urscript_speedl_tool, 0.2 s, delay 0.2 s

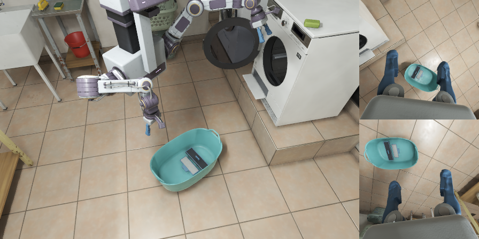R -162 875 695, -2 100 -1, -64 -2 -77, 72. L 395 645 1066, 45 83 -33, -59 0 -80, 72. Base. Camera 1868, -4 76 65, 100 5 0

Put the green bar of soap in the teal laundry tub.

speedl(in_tool([0.000, 0.000, 0.000, 0.00, 0.00, 0.00]), a=5) # right
rq_move(1) # right
speedl(in_tool([0.000, 0.000, 0.000, 0.00, 0.00, 0.00]), a=5) # left
rq_move(1) # left
set_base([0.039, 0.049, 0.06])
